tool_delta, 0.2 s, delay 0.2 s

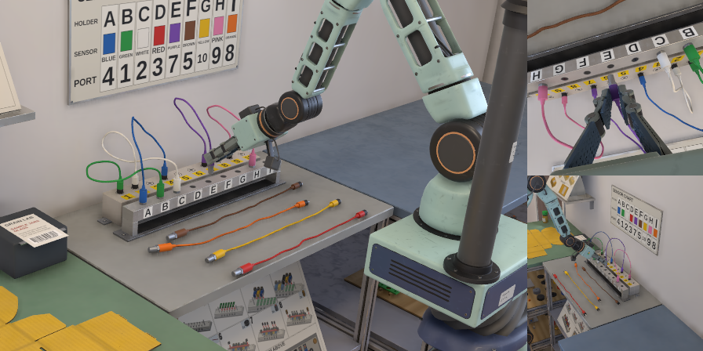R -36 724 1789, -57 64 51, -67 0 -74, 15. Base. Camera 855, 4 39 92, 100 -9 0

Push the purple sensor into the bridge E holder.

R500499505500500500485 B500500500
